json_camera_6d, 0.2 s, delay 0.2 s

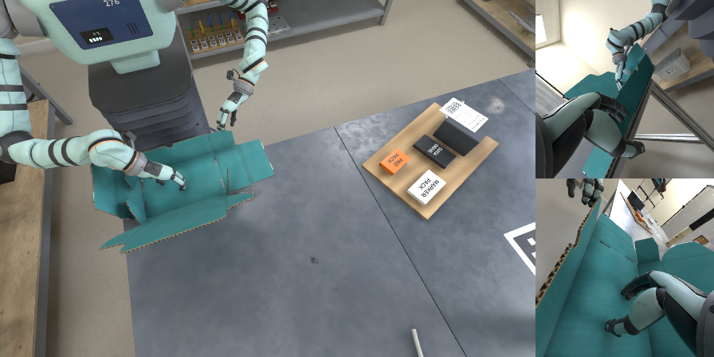R -279 16 802, 2 48 88, 99 14 -10, 47, tips 13 10 105, 17 69 105, 4 69 105. L -129 -165 879, -18 76 62, 43 -51 75, 47, tips 13 -9 104, 18 -69 105, 3 -69 105. Base. Camera 1483, -2 -47 -88
{"right": {"position": [-0.279, 0.016, 0.802], "rotation": [0.170, -0.866, 0.470, 0.985, 0.140, -0.098], "gripper": 0.047, "thumb": [0.013, 0.010, 0.105], "index": [0.017, 0.069, 0.105], "middle": [0.004, 0.069, 0.105]}, "left": {"position": [-0.129, -0.165, 0.879], "rotation": [-0.885, -0.402, 0.235, 0.429, -0.508, 0.747], "gripper": 0.047, "thumb": [0.013, -0.009, 0.104], "index": [0.018, -0.069, 0.105], "middle": [0.003, -0.069, 0.105]}, "base": [0.000, 0.000, 0.000]}

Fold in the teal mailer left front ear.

{"right": {"position": [-0.280, 0.021, 0.811], "rotation": [0.170, -0.868, 0.467, 0.985, 0.143, -0.094], "gripper": 0.049, "thumb": [0.013, 0.010, 0.105], "index": [0.017, 0.069, 0.105], "middle": [0.003, 0.073, 0.107]}, "left": {"position": [-0.121, -0.149, 0.871], "rotation": [-0.858, -0.447, 0.252, 0.470, -0.487, 0.736], "gripper": 0.047, "thumb": [0.013, -0.010, 0.104], "index": [0.018, -0.069, 0.105], "middle": [0.003, -0.069, 0.105]}, "base": [0.000, 0.000, 0.000]}
